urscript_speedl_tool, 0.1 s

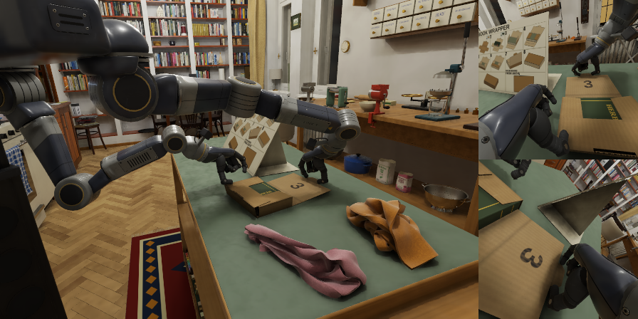R 234 360 823, 6 100 3, -48 0 88, 29, tips 15 16 109, 16 76 109, 6 45 63, -10 43 56, -22 42 51. L -13 322 787, 50 85 -16, -59 20 -78, 40, tips 15 -8 111, 15 -82 115, 7 -44 74, -10 -40 66, -21 -39 59. Base. Camera 368, -1 32 95, 100 4 0

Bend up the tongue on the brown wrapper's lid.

speedl(in_tool([0.003, -0.002, -0.047, -0.01, -0.39, 0.01]), a=5) # right
rq_move(217) # right
set_thumb([0.000, 0.000, 0.000]) # right
set_index([0.000, 0.000, 0.000]) # right
set_middle([0.000, 0.000, 0.000]) # right
set_ring([0.000, 0.000, 0.000]) # right
set_little([0.000, 0.000, 0.000]) # right
speedl(in_tool([0.000, 0.000, 0.000, 0.00, 0.00, 0.00]), a=5) # left
rq_move(134) # left
set_thumb([0.000, 0.000, 0.000]) # left
set_index([0.000, 0.000, 0.000]) # left
set_middle([0.000, 0.000, 0.000]) # left
set_ring([0.000, 0.000, 0.000]) # left
set_little([0.000, 0.000, 0.000]) # left
set_base([0.000, 0.000, 0.00])
